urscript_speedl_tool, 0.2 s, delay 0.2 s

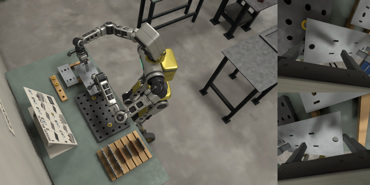R -224 1577 1132, 19 94 -29, -49 35 80, 110. L -122 1576 969, -19 94 29, -50 -35 79, 110. Base. Camera 1658, 10 86 51, 99 -12 0

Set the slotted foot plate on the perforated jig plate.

speedl(in_tool([0.033, -0.171, 0.073, 0.00, 0.00, 0.00]), a=5) # right
rq_move(5) # right
speedl(in_tool([0.034, -0.172, -0.068, 0.00, 0.00, 0.00]), a=5) # left
rq_move(0) # left
set_base([0.000, 0.000, 0.00])
